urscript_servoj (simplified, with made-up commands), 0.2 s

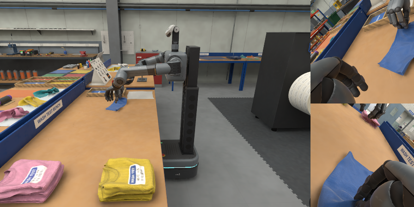R joints 64 39 -77 101 63 -36 11, 549 97 57, 5 12 -99, 37 92 13, 0, tips 17 45 121, 24 57 125, 6 55 124, -13 50 121. L joints 17 94 -22 97 123 -51 -46, 546 436 145, 6 -6 -100, -71 70 -9, 36, tips 17 -21 123, 26 -73 125, 6 -73 124, -15 -73 121. Torso joints 649. Base. Camera 300 1761 606, -4 -94 -35, -100 4 1
right: servoj([1.1111, 0.6775, -1.3412, 1.7595, 1.0995, -0.6306, 0.1960])
right: rq_move(255)
right: set_thumb([0.017, 0.045, 0.121])
right: set_index([0.024, 0.057, 0.125])
right: set_middle([0.006, 0.055, 0.124])
right: set_ring([-0.013, 0.050, 0.121])
left: servoj([0.3022, 1.6368, -0.3859, 1.6843, 2.1381, -0.8914, -0.8030])
left: rq_move(159)
left: set_thumb([0.017, -0.021, 0.123])
left: set_index([0.026, -0.073, 0.125])
left: set_middle([0.006, -0.073, 0.124])
left: set_ring([-0.015, -0.073, 0.121])
set_torso([0.649])
set_base([0.000, 0.000, 0.0000])

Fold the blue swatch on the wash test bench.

right: set_thumb([0.021, 0.070, 0.108])
right: set_index([0.022, 0.037, 0.117])
right: set_middle([0.006, 0.047, 0.120])
right: set_ring([-0.013, 0.049, 0.121])
left: rq_move(158)
left: set_thumb([0.017, -0.020, 0.123])
set_base([0.000, 0.000, -0.0004])
